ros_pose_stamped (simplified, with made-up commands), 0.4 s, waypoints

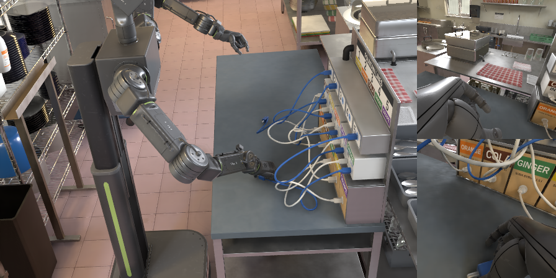R 496 -76 13, -9 46 -88, 98 20 0, 35, tips 12 7 104, 12 72 105, 6 37 63, -8 34 55, -18 33 50. L 446 364 332, 45 -54 -71, -76 -65 1, 15, tips 13 -20 104, 13 -59 105, 5 -36 63, -8 -34 55, -18 -33 50. Base. Camera 428 -1563 1178, -7 83 -55, 100 3 -9
right_pose: {position: {x: 0.4959, y: -0.0764, z: 0.0134}, orientation: {x: -0.613, y: -0.752, z: -0.154, w: 0.187}}
right_gripper: {position: 0.0351}
right_thumb: {thumb_x: 0.0124, thumb_y: 0.0065, thumb_z: 0.1045}
right_index: {index_x: 0.0124, index_y: 0.0719, index_z: 0.1052}
right_middle: {middle_x: 0.0056, middle_y: 0.0366, middle_z: 0.0626}
right_ring: {ring_x: -0.0085, ring_y: 0.0336, ring_z: 0.0554}
right_little: {little_x: -0.0176, little_y: 0.0326, little_z: 0.0500}
left_pose: {position: {x: 0.4458, y: 0.3644, z: 0.3324}, orientation: {x: 0.839, y: -0.388, z: 0.346, w: 0.163}}
left_gripper: {position: 0.0147}
left_thumb: {thumb_x: 0.0125, thumb_y: -0.0203, thumb_z: 0.1044}
left_index: {index_x: 0.0131, index_y: -0.0589, index_z: 0.1054}
left_middle: {middle_x: 0.0048, middle_y: -0.0361, middle_z: 0.0626}
left_ring: {ring_x: -0.0080, ring_y: -0.0343, ring_z: 0.0552}
left_little: {little_x: -0.0182, little_y: -0.0325, little_z: 0.0495}
base: {forward: 0.0000, left: 0.0000, turn_left: 0.000}

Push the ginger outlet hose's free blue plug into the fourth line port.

right_pose: {position: {x: 0.5056, y: -0.0708, z: 0.0138}, orientation: {x: -0.636, y: -0.733, z: -0.158, w: 0.183}}
right_gripper: {position: 0.0349}
right_thumb: {thumb_x: 0.0125, thumb_y: 0.0062, thumb_z: 0.1045}
right_index: {index_x: 0.0125, index_y: 0.0715, index_z: 0.1052}
right_middle: {middle_x: 0.0056, middle_y: 0.0366, middle_z: 0.0627}
right_ring: {ring_x: -0.0085, ring_y: 0.0334, ring_z: 0.0549}
right_little: {little_x: -0.0172, little_y: 0.0326, little_z: 0.0496}
left_pose: {position: {x: 0.4460, y: 0.3644, z: 0.3323}, orientation: {x: 0.839, y: -0.388, z: 0.346, w: 0.163}}
left_gripper: {position: 0.0142}
left_thumb: {thumb_x: 0.0132, thumb_y: -0.0203, thumb_z: 0.1044}
left_index: {index_x: 0.0130, index_y: -0.0589, index_z: 0.1054}
left_middle: {middle_x: 0.0047, middle_y: -0.0362, middle_z: 0.0627}
left_ring: {ring_x: -0.0080, ring_y: -0.0343, ring_z: 0.0553}
left_little: {little_x: -0.0180, little_y: -0.0325, little_z: 0.0494}
base: {forward: 0.0001, left: 0.0000, turn_left: 0.000}
